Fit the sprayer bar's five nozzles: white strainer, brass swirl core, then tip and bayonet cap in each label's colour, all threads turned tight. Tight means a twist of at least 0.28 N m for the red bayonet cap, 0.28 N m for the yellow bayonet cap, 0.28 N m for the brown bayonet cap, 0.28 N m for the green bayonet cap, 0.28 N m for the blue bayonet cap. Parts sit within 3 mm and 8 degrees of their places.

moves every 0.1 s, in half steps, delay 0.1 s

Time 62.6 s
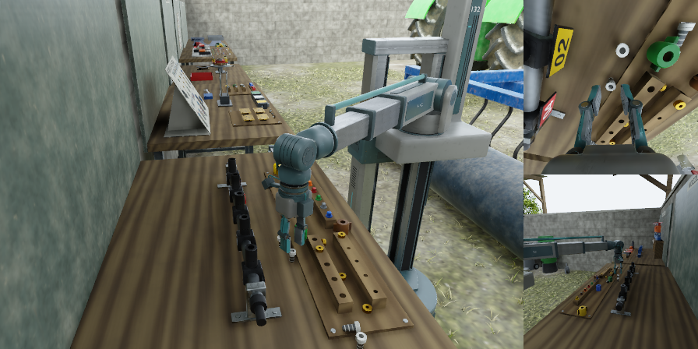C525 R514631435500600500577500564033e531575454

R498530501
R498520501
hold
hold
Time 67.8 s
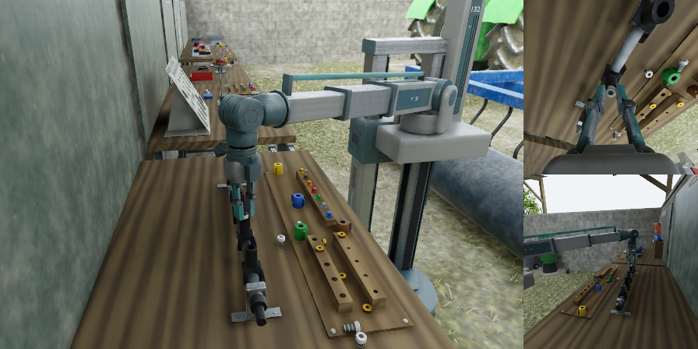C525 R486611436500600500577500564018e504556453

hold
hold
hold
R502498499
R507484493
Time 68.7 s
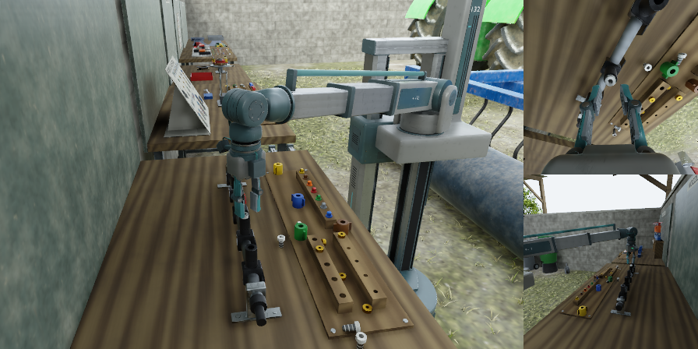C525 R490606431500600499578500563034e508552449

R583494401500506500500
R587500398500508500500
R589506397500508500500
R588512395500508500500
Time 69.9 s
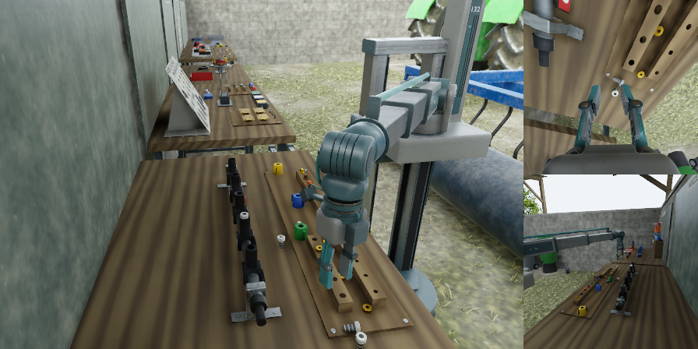C525 R533616381500600500585500552034e545561402

R553578436
R535578459499504498500
R518566477
R509542492
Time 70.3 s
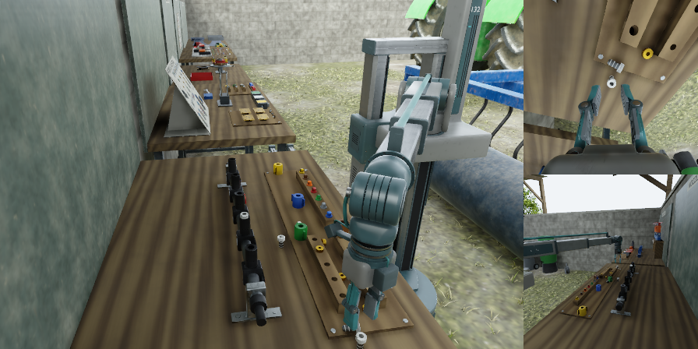C525 R540629372500600500587500549034e551572394

R503520498
hold
hold
hold
R498516501
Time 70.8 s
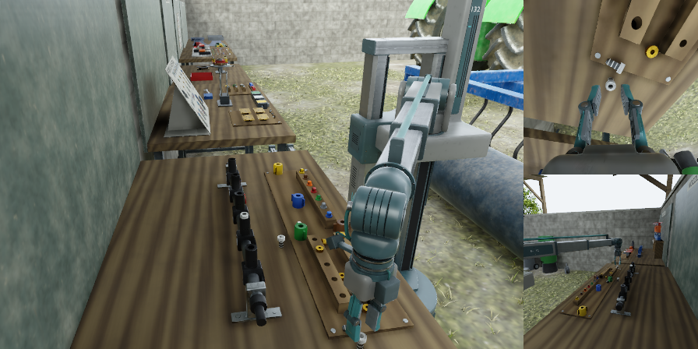C525 R540631372500600500587500549034e551575394

R498530501
R498532501
hold
hold
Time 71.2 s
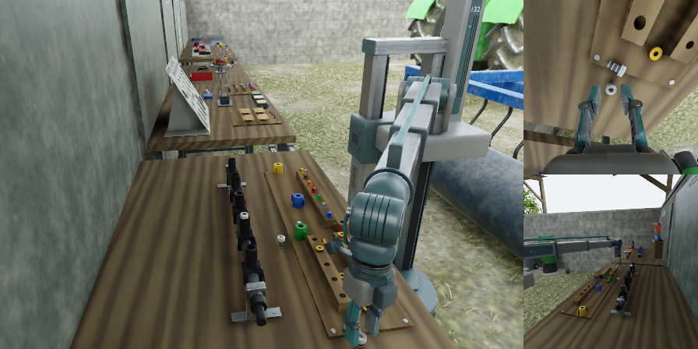C525 R540636372500600500587500549034e551579394

hold
R500500500501500502481
hold
hold
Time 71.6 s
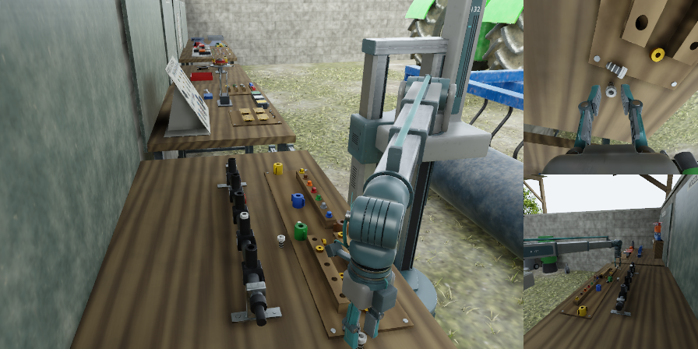C525 R540636372500600500587500549031e551579394

hold
hold
hold
R500488500
R500466500499500498496
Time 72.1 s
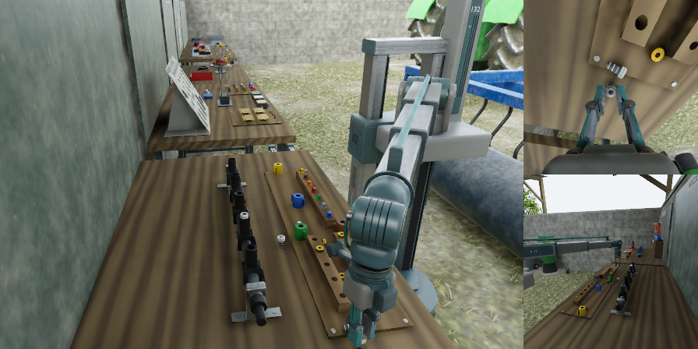C525 R540636372500600500587500549017e551578394

R495436503499502498500
R488410511500504500500
R474396518500506500500
R456392531500508500500
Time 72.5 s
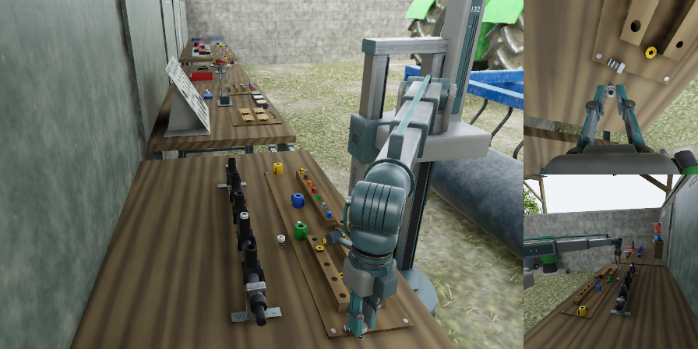C525 R539625373500600500588500548017e549567396

R438400543500510500500
R423412554500512500500
R411426562500512500500
R405438566500512500500
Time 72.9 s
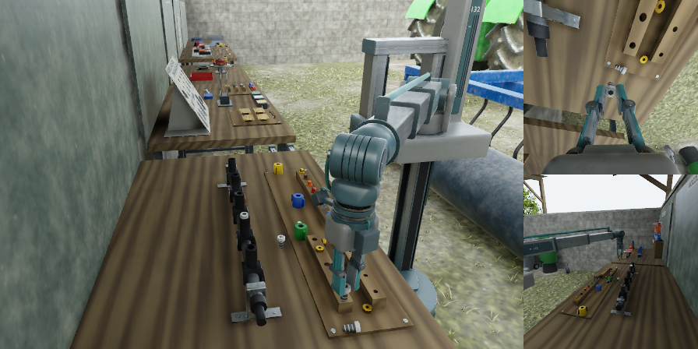C525 R529609380500600500590500543017e539553403

R398450571500512500500
R398460573500512500500
R396472575501512502500
R393480574501512502500
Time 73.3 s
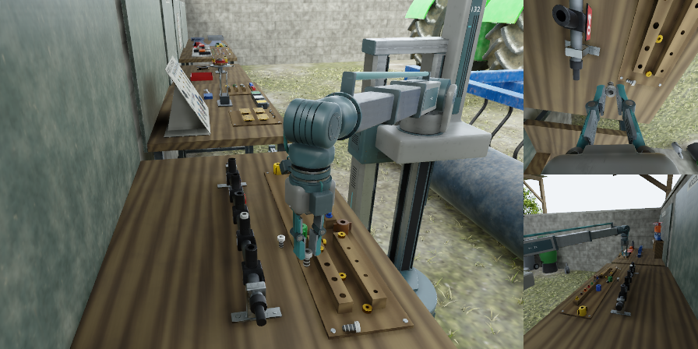C525 R512601392500600499593500537017e524547414

R396490572501510502500
R405502566500508500500
R426514551500506500500
R449526535
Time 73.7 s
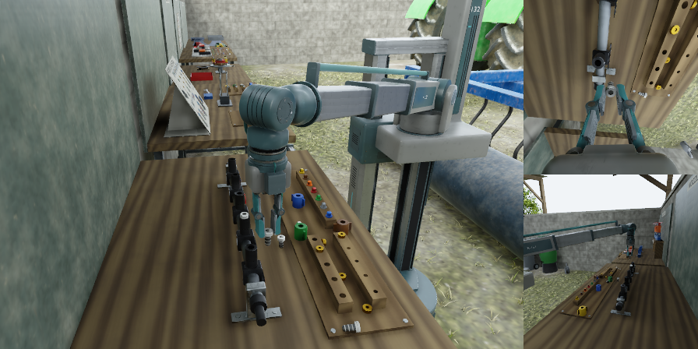C525 R495599403500600500595500532017e510546423

R472526519
R488518508
hold
hold
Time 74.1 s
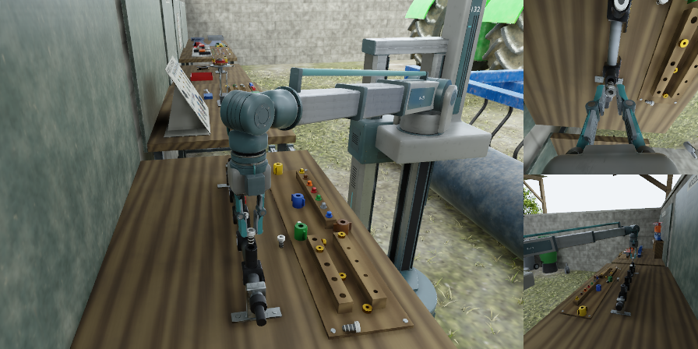C525 R490603407500600500595500530017e507549426

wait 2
R500504500
R500506500
R500510500
R502510499
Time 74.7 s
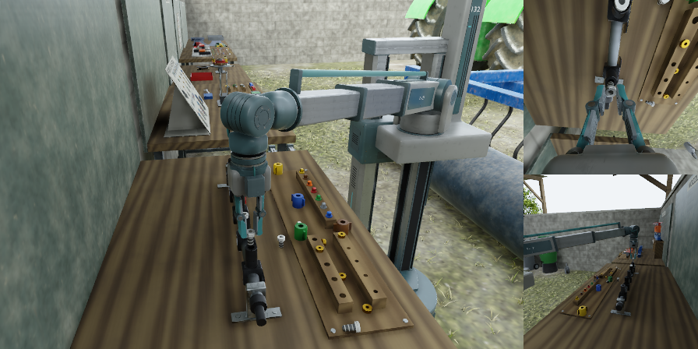C525 R490603407500600500595500530017e507550426

R502510499
R502510499
R500512500
R500514500
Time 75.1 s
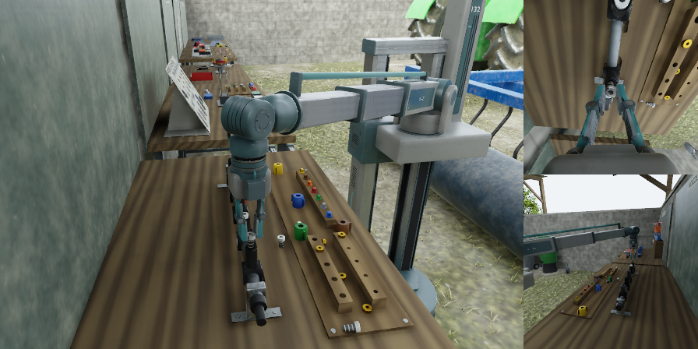C525 R491605407500600500595500530017e507552425

R500514500
R500514500
R500514500
R500514500
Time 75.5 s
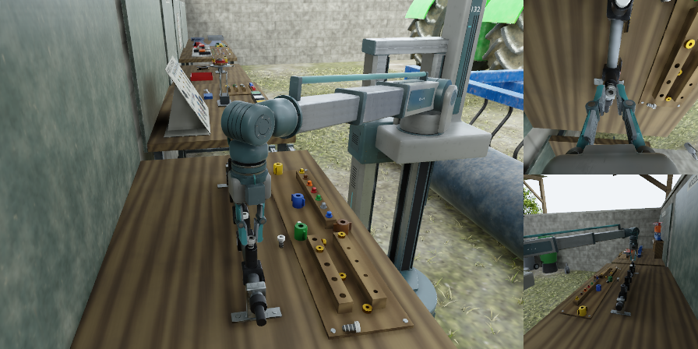C525 R491608407500600500595500530017e507554425

R500514500
R500516500
R500514500
hold
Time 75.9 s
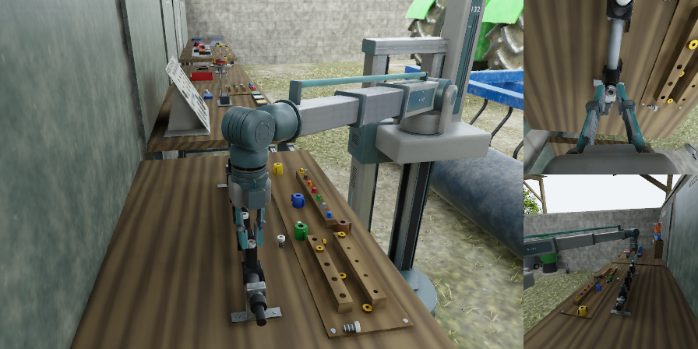C525 R491610407500600500595500530017e507556426

hold
hold
R500500500500500500513
hold
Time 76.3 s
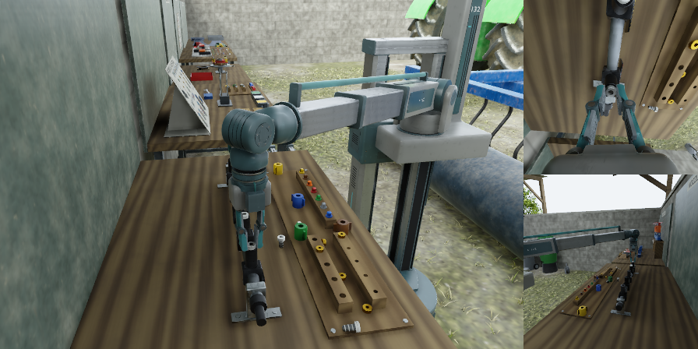C525 R491611407500600500595500530017e507556426

hold
hold
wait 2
R504492499500498500500
R511476495500494500500
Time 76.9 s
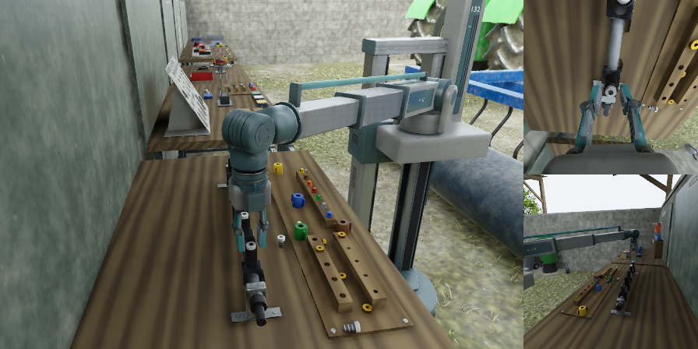C525 R491611407500600500595500530030e507556426

R533466484500486500503
R562468469500472500500
R590480455500456500500
R611496445502440499500
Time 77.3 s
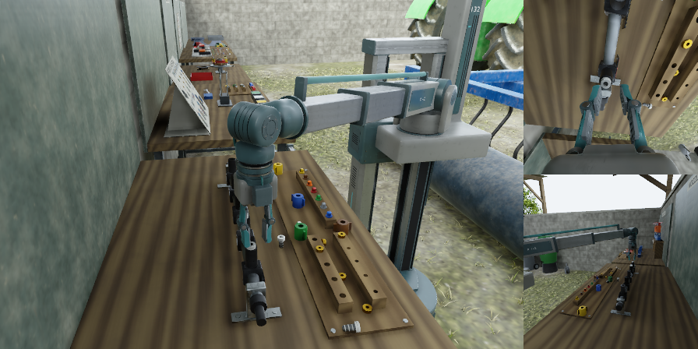C525 R497606404500600500592500540033e515552422

R620508441502428499500
R620518441500420500500
R617528444500418500500
R612536444499418498500
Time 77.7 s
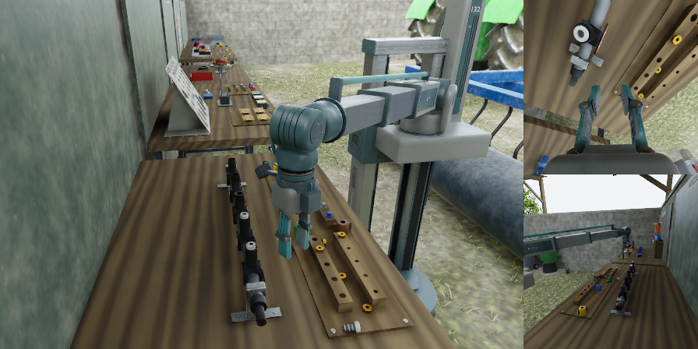C525 R516607394500600500568500573033e532554413

R609550446499418498500
R604562447499418498500
R595578454500424500500
R576590462500434500500
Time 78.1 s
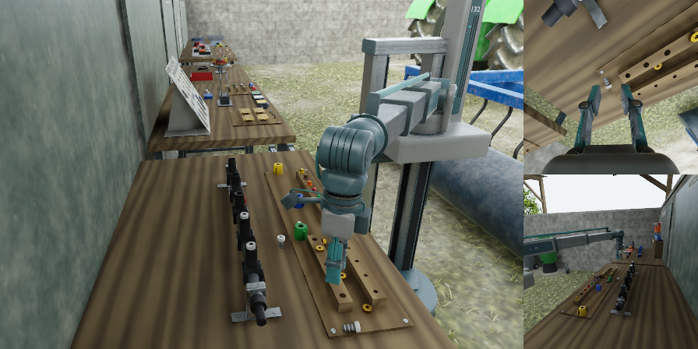C525 R534616385500600500528500596033e548562406

R552590474500450500500
R530580487500466500500
R515556494500480500500
R506532498
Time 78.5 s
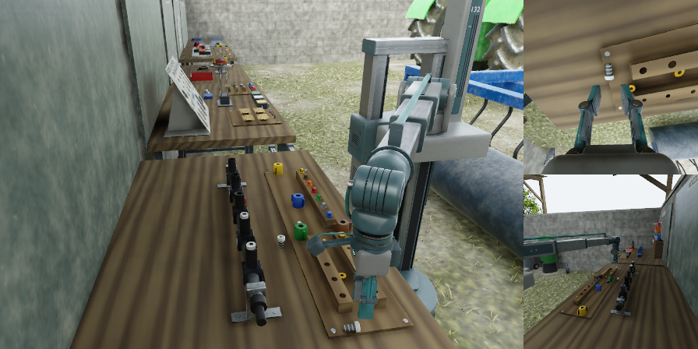C525 R543630381500600500500500600033e554574403

hold
hold
hold
hold
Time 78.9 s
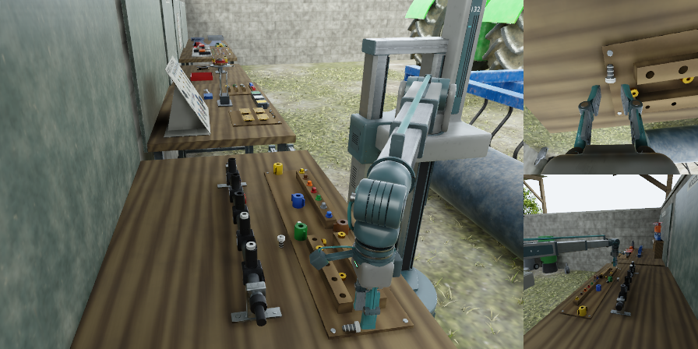C525 R543632381500600500497500600034e554576403

R500514500
R500528500
R500536500
R500534500
R500522500
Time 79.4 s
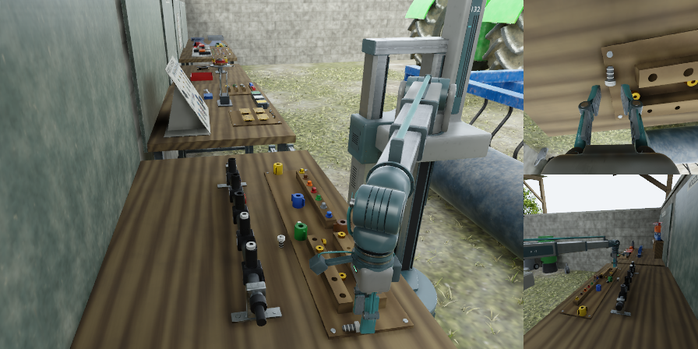C525 R543637381500600500497500600033e554580403

R500512500499500498481
hold
hold
hold
